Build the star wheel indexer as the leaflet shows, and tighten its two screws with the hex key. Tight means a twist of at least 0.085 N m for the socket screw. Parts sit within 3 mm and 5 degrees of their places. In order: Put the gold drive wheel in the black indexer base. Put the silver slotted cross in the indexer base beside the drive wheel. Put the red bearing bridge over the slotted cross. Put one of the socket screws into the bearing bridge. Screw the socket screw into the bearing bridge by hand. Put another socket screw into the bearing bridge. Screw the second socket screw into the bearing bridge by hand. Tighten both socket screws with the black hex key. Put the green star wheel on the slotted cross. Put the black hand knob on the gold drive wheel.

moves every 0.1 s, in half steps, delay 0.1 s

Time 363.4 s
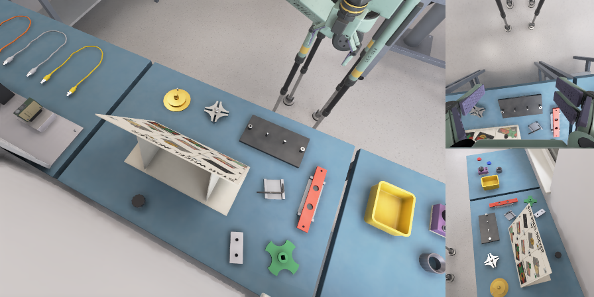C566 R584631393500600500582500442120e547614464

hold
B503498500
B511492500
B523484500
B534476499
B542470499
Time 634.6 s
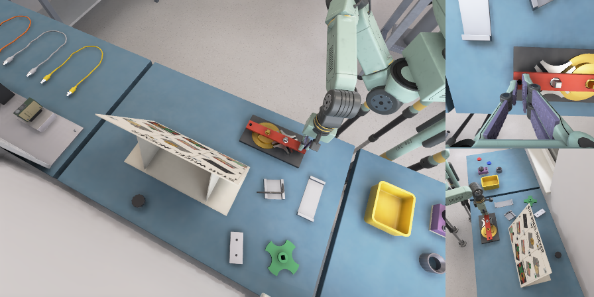C566 R573677332500600500410500544008e592606420

hold
hold
hold
R500500500500502500500
R500500500500504500500
R500500500500506500500e496506501
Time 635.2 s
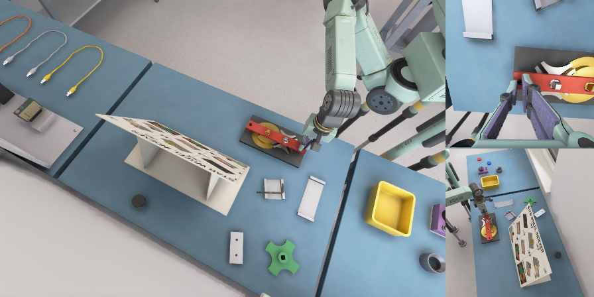C566 R573677332499600500408500539008e591606420

R500500500500500500500e500500500
hold
hold
hold
hold
R500500500500492500500e491512502
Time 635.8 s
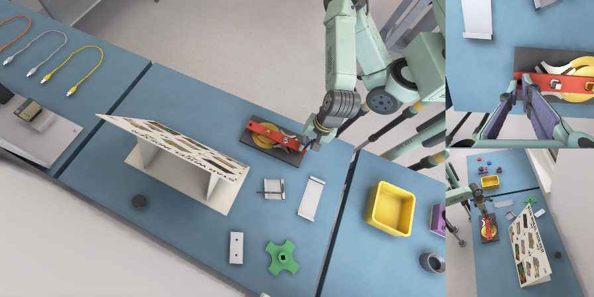C566 R573677332499600500408500539008e591606420

R500500500500484500500e481526505
R500500500500482500500e478532505
R500500500500482500500e478532505
R500500500500480500500e480532504
R500498500500480500500e480532504
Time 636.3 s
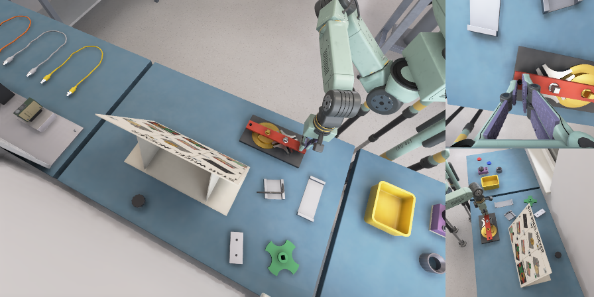C566 R573677332499600500403499524008e586614422

R500500500500482500500e480534504
R498500501500482500500e481534503
R498500501500480500500e480534501
R500500500500482500500e482530500
R500500500500490500500
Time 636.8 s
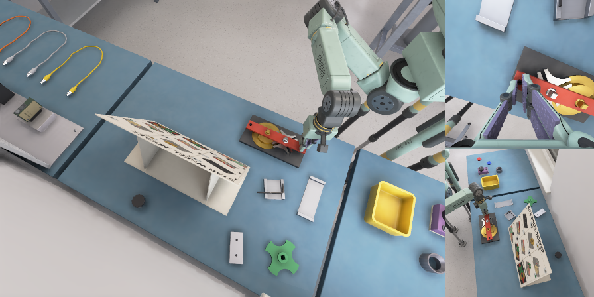C566 R573677332499600500400499506008e581622422

hold
hold
R500500500500500500514
hold
hold
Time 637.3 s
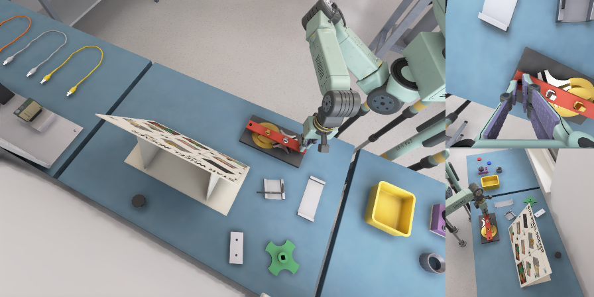C566 R573677332499600500400499505013e581623422

hold
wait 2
R500498500
R500496500
R500492500
R498486501
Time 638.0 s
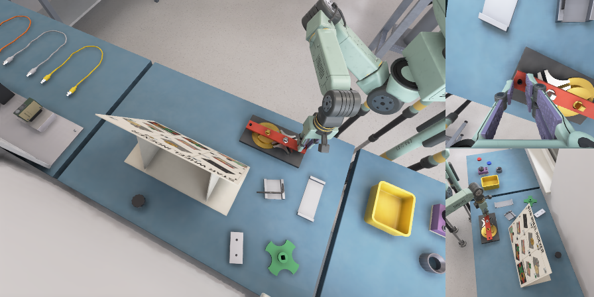C566 R573676332499600500400499505022e581622422

R498482501
R500484500
R500484500
R500486500
R500488500
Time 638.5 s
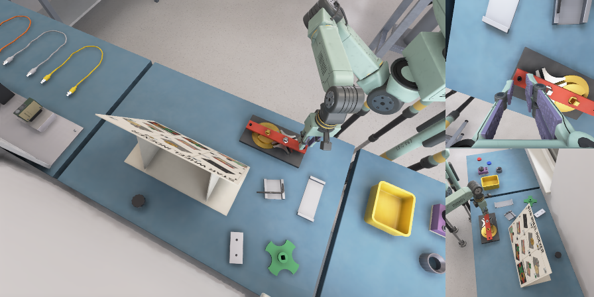C566 R573672332499600500400499505022e582621422

hold
hold
R500500500
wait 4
R497498497500496500500
R495496491500490500500
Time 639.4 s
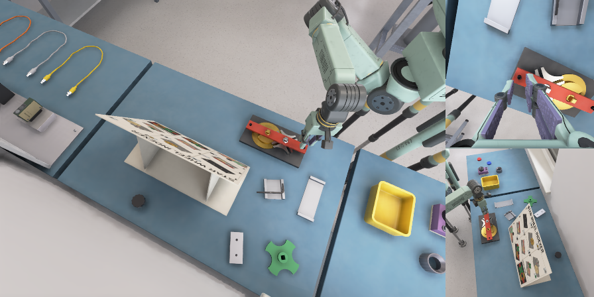C566 R573671332499600500400499504022e581620421

R491492486500484500500
R489490483500480500500
R487488482502476499500
R486488477502474499500
R485490476499472498500
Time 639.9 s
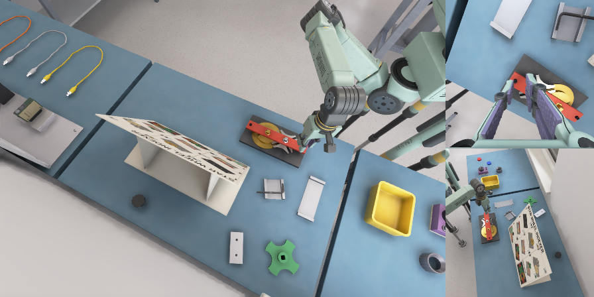C566 R570668327500600500401500484022e577622416

R485490476500472500500
R486492477500472500500
R486492477500472500500
R485494479500474500500
R484496477500472500500
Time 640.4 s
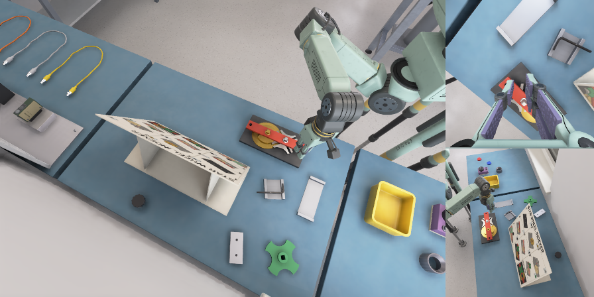C566 R566666321501600500409501459022e572624409

R485498479500472500500
R485498479498472501500
R485500479498474501500
R484500477500472500500
R485500479500472500500
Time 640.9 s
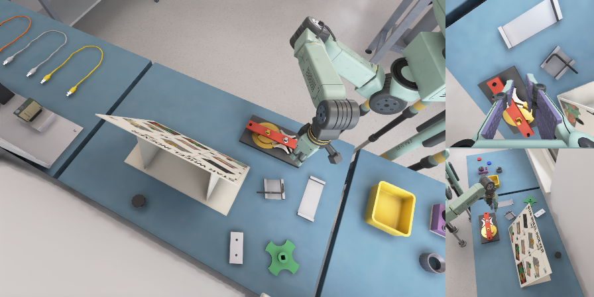C566 R561665315501600500422501437022e568627402

R486502480500472500500
R486502480498472501500
R485502479498472501500
R486500480500474500500
R486500477501474502500
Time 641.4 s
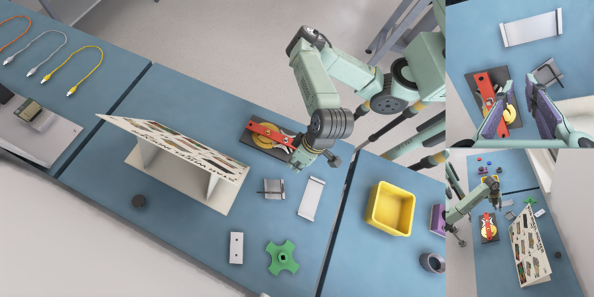C566 R558666309501600500441500419022e565629396

R486502477501472502500e498494478
R484502477500472500500e503482482
R484500477498472501500
R482500476498472501500
R481504474500472500500
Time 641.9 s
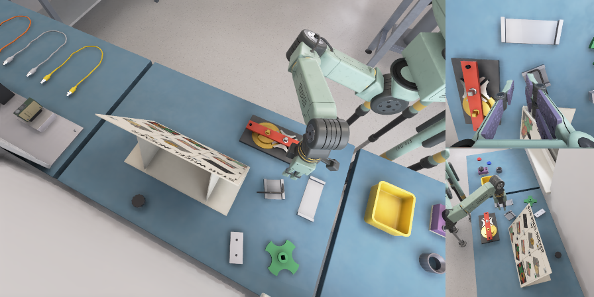C566 R553666303500600500464500407022e564628390

R480504473500472500500
R480504473498474501500
R480504470498474501500
R480514470500474500500
R478526471500478500500
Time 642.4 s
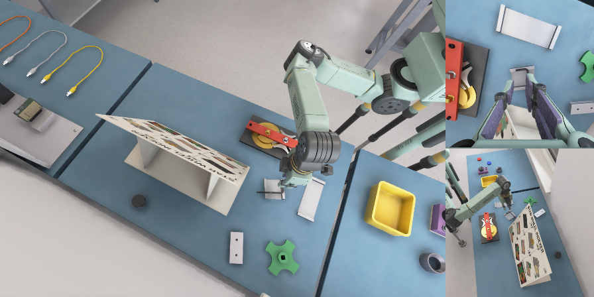C566 R548668295501600500489500401022e562631381

R482532476500484500500
R487526482498488501500
R492514491
hold
hold
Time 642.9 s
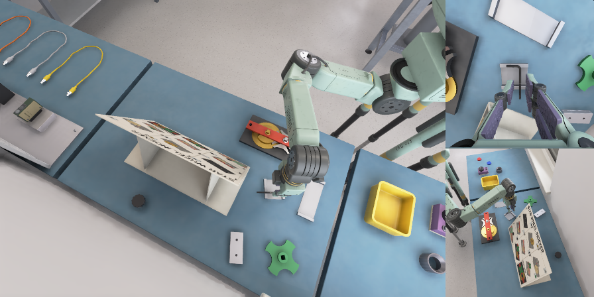C566 R545673291500600500498500400022e561634378

hold
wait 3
R500506500500498500495
R500510500
R500516500
R499520498
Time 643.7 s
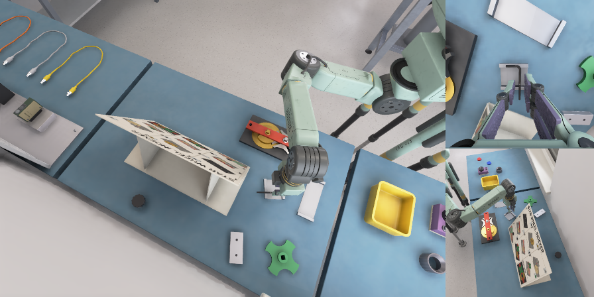C566 R545675291500600500499500400017e561635378

R497526500501502502500
R497530500
R498530501
R500526500
R500518500
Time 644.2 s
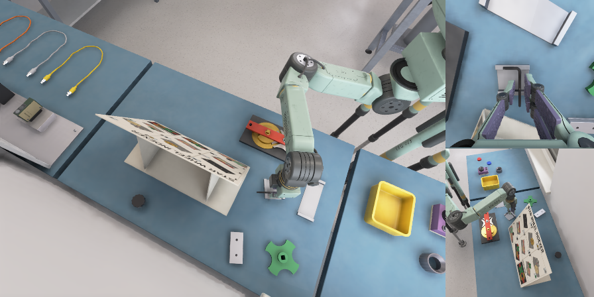C566 R545682291500600500498500400017e560638379

R500512500
R500508500
hold
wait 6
R499502498
R499506498
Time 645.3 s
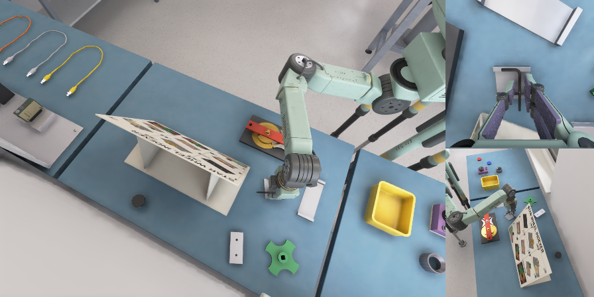C566 R545684291500600500498500400017e560639379

R500506500
R501506502
R501506502
R500506500
R500504500
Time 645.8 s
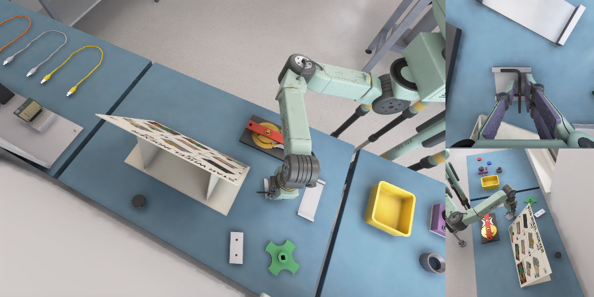C566 R545686291500600500498500400017e560640379

R500504500
hold
hold
hold
R500498500500500500483
hold
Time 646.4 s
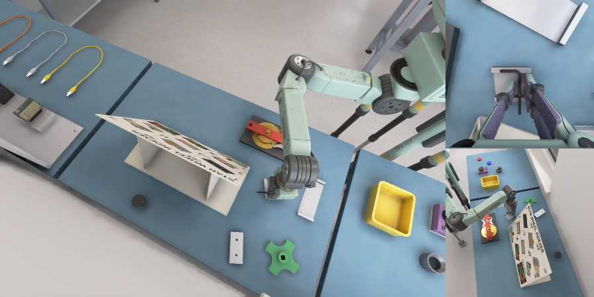C566 R545686291500600500498500400017e560640379

hold
hold
hold
hold
hold
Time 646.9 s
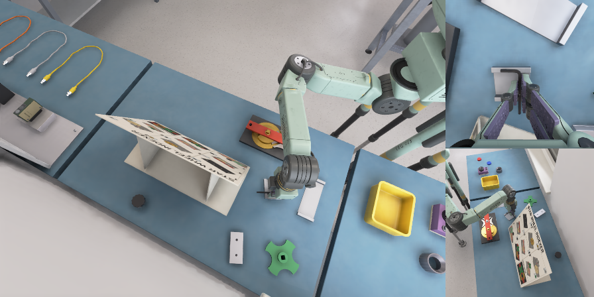C566 R545686291500600500498500400005e560640379

hold
hold
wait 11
R500488500
R500472500
R500458500
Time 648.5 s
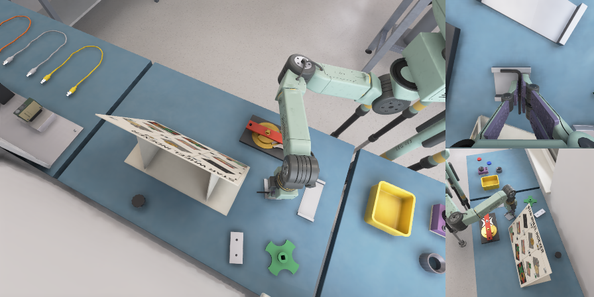C566 R545685291500600500498500400005e560639379

R500450500499500498500
R501452502496502493500
R501458504494506490500
R502464512490510485500e507484520
R503468519489512481500e508478532
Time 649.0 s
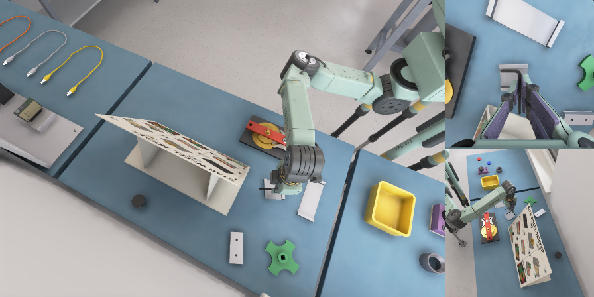C566 R545673292505600496495497400005e561634380

R502472524488512479500
R503474529488512479500
R503478531488512479500
R503480534489512481500
R503484531487512482500
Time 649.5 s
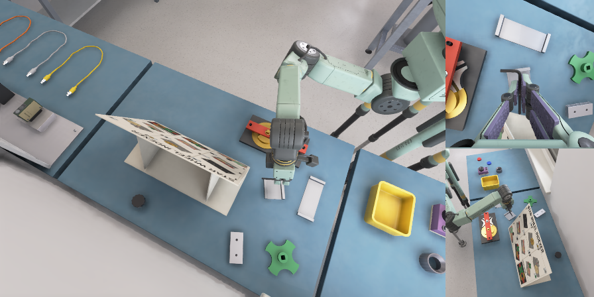C566 R546665299522596484482488402005e562636391

R503486531486512480500
R503488529488512479500
R503492529488510479500
R503492526489510481500
R503492526489512481500
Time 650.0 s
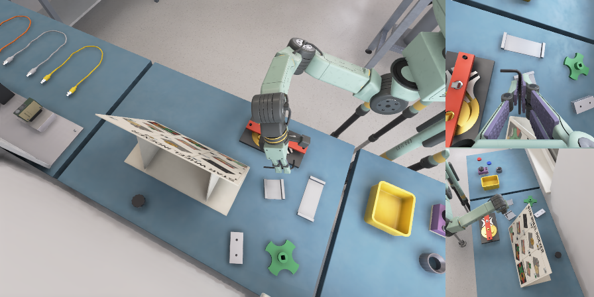C566 R546662307537588469469481407005e563643401

R505490527488512479500
R505492527488512479500
R505494527489512481500
R502494527489512481500
R503492529486512480500
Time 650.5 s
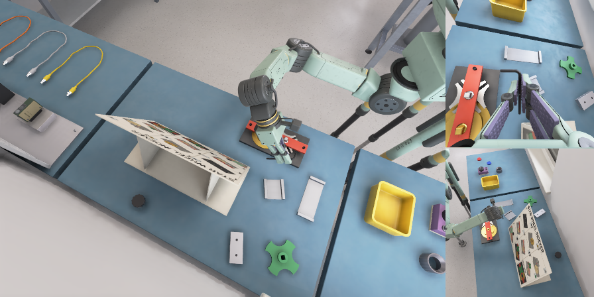C566 R548660314547576456454478414005e566651411

R504492530486510480500e518528537
R504494530488510479500
R503494529488512479500
R503492529487512482500
R504494530487512482500
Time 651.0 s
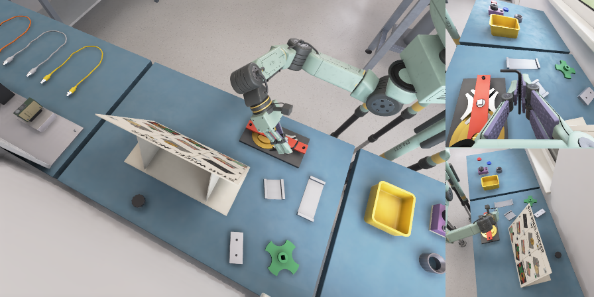C566 R548658322554560442441478422005e571659420

R502494530488512479500
R502494530488510479500
R503494531489510481500
R503494529487512482500
R503494529486512480500
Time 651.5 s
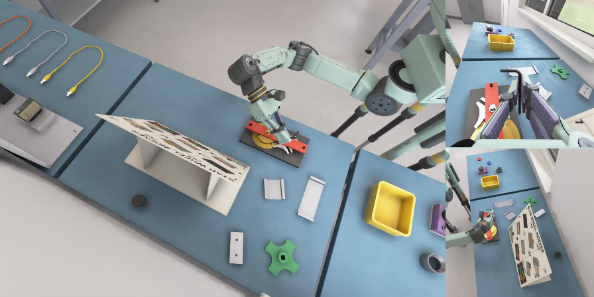C566 R549656331556541429428481433005e577669428

R503496531488512479500
R504496533488510479500
R504496533487510482500
R501496533487510482500
R501496533488512479500
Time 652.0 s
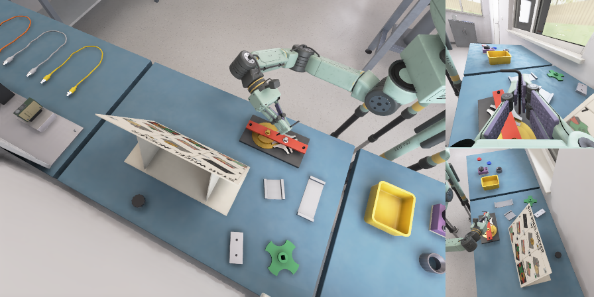C566 R550655339555524420420487442005e585679435

R501496533488512479500e537544513
R501496533487512482500
R502498530489510483500
R502502527492508484500
R501500523493506488500
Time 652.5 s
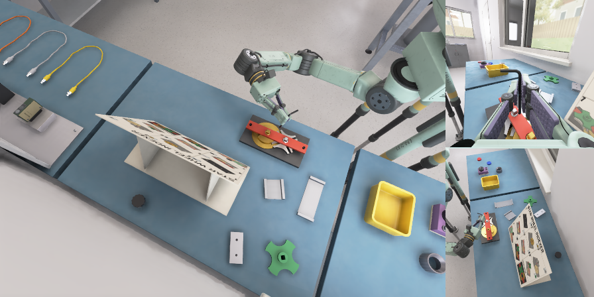C566 R550654348548505412412497452005e595690439

R502498514494504492500
R501498507
R500500503
hold
hold
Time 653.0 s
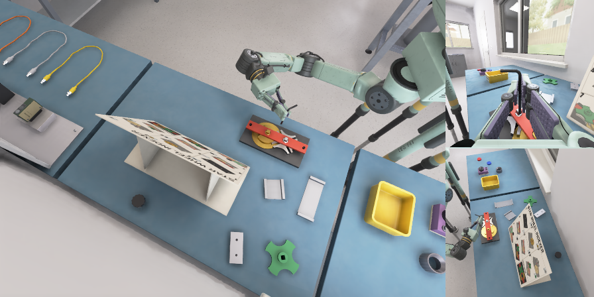C566 R550654350546500411411499454005e597692439

B499501500
B493506500
B481515500
B469524500
B462529499
B461530499
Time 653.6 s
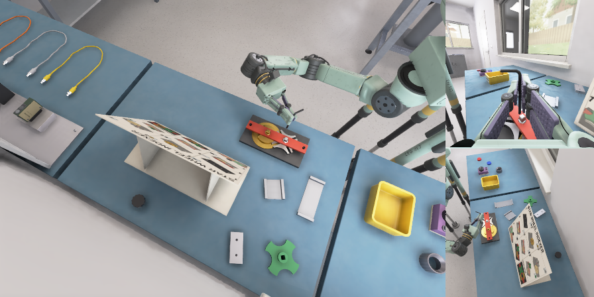C566 R560654343546500411411499454005e608692430

B466527500
B477519500
B491507500
hold
hold
